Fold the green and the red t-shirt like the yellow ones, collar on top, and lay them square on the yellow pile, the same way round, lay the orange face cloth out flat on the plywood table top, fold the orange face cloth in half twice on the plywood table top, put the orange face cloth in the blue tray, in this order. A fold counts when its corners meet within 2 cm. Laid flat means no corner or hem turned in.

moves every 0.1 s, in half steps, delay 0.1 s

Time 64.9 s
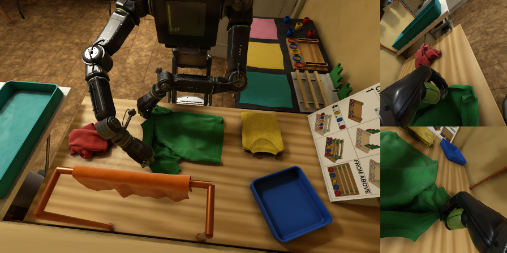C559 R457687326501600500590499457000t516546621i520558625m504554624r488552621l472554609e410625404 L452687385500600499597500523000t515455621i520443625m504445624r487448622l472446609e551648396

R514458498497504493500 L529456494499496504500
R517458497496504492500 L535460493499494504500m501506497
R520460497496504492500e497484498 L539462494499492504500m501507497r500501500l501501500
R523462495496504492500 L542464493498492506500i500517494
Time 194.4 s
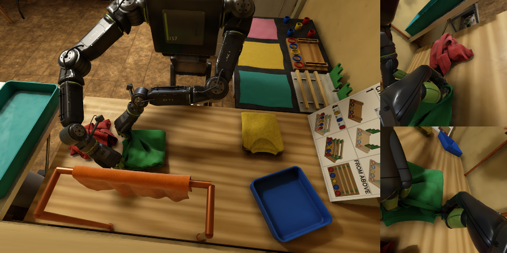C559 R426692321500600500590500457000t514551620i521556626m504553625r487551622l472553609e389627400 L429693361500600500587500549000t518455622i523442627m504444625r488449622l472447609e527639377

Rt501476504i500510500r500514500l500512500 Lt497518502i499492499m500491500l500491500
Rt502477504i500510500m500508501r500508499l500509500 Lt498518503i500492500m500493501r500492500l500493500
Rt500491501i500504500r500502499 Lt499507501i500497500m500497500l500495500
Rt500499500
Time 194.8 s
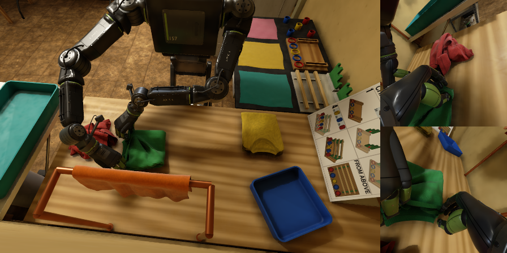C559 R426692321500600500590500457024t515527624i521566625m504564626r487565621l472567609e389627400 L429693361500600500587500549023t515473624i521434625m504434625r488435622l472435609e527639377

Lt501498500
Ri500499500
Rt500501500
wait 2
R493488500 L493488507
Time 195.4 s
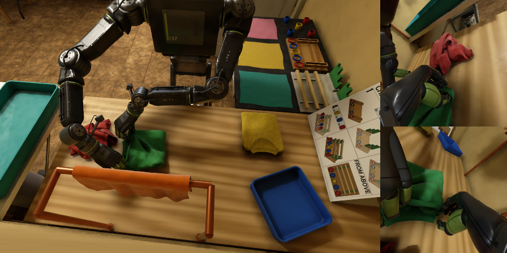C559 R426692321500600500590500457022t515528624i521565625m504565626r487565621l472568609e389627400 L429693361500600500587500549022t515471625i521434625m504434625r488434622l472432609e527639377

R483476496t500498500i500503500m500503499r500503500l501503500 L486478512500498500500t500503500i500498500m500498500r500497500l501497500
R486458492 L488458516
R496444492502500501500t500495500i500505500m500505500r500505500l500505500 L497442518t500505500i500496500m500496500r500495500l500495500
R509438491i500503500l500503500 L511436515r500497500e506468482
